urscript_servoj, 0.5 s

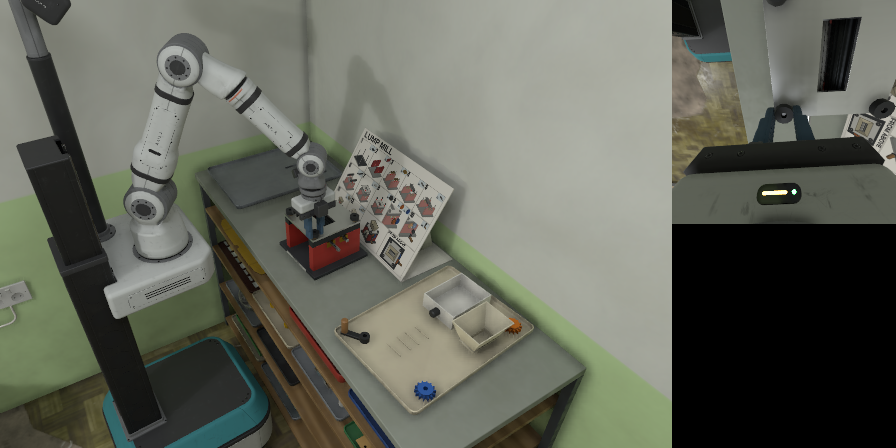R joints 37 17 120 0 43 -129, 406 -262 145, 0 0 -100, 100 4 0, 25. Torso joints 493. Base. Camera -183 -1237 1018, 45 66 -60, 83 -56 0
servoj([0.6487, 0.3008, 2.0951, -0.0042, 0.7438, -2.2583])
rq_move(196)
set_torso([0.493])
set_base([0.000, 0.000, 0.0000])

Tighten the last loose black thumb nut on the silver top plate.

servoj([0.6516, 0.3032, 2.0925, -0.0027, 0.7483, -1.0680])
rq_move(254)
set_base([0.000, 0.000, 0.0001])
